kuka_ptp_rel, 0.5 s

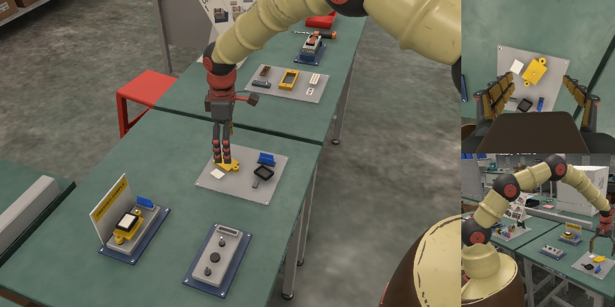R joints 15 43 21 68 0 47 -39, 717 -180 69, 0 0 -100, 41 -91 0, 112. Torso joints 265. Camera 234 501 792, 42 -61 -67, -84 -54 -4

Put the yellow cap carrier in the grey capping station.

PTP_REL {A1 -0.61, A2 0.27, A3 0.41, A4 0.10, A5 -0.07, A6 -0.68, A7 -19.54}
